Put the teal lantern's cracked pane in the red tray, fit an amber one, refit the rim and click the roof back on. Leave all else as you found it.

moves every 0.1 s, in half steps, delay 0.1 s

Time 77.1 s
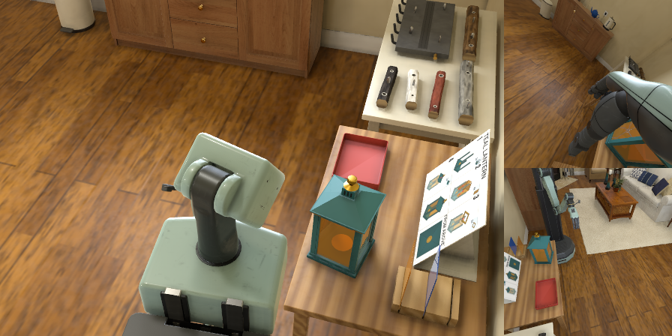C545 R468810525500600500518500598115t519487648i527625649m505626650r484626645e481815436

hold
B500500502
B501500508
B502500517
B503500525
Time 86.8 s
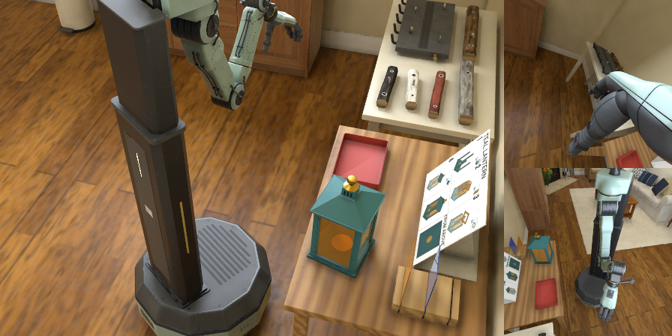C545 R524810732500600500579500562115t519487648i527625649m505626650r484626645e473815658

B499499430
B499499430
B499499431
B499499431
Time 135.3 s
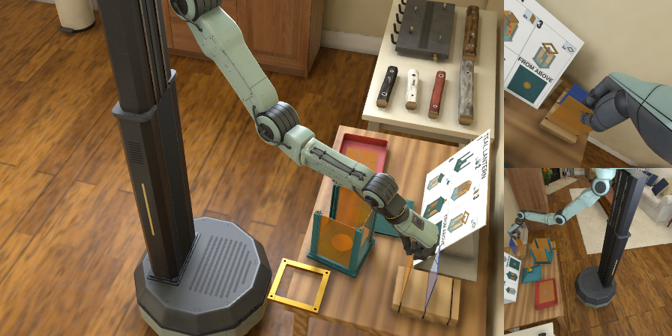C545 R609822495500600499596500471000t520545648i531561650m508561650r487550571e514761556

R500482500
hold
R500498500m499490494r500502499
hold
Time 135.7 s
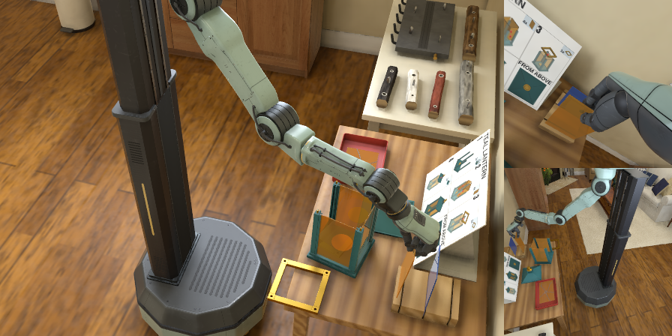C545 R609820495500600500596500471000t519545648i531561650m508562650r487551568e514761556

hold
R500494500
R500480500e500482500
R500466500e500466500
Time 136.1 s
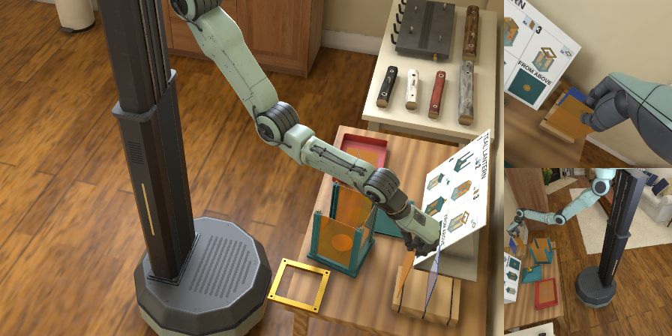C545 R609818494500600500596500471000t519545648i531561650m509561650r487552568e514760556

R500462500e500460500
R499470502e500468500
R498482501e500482500
R500496500
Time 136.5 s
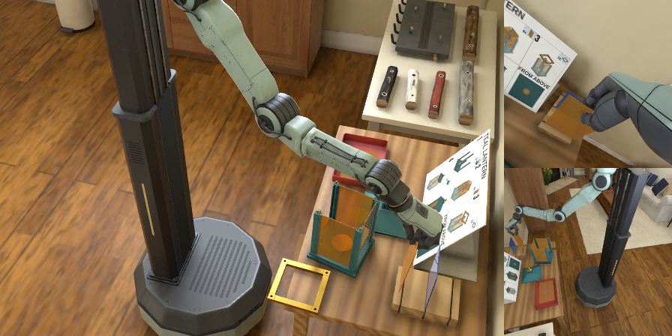C545 R609812495500600500596500471000t519545648i531561650m509561650r487552568e515753556

hold
hold
hold
R498476501
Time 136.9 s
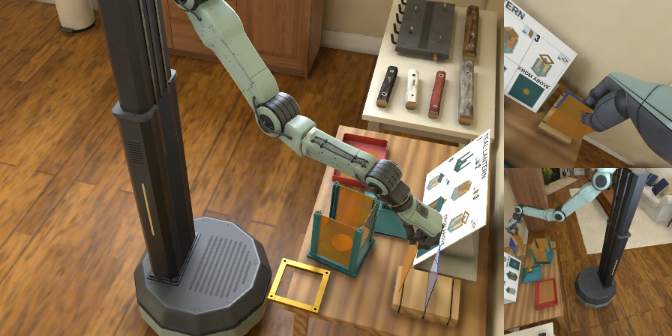C545 R609812494500600500596500471000t519545648i531561650m509561650r487552568e515753556

R498452501
R497426503
R492408509
R481402520500502500500
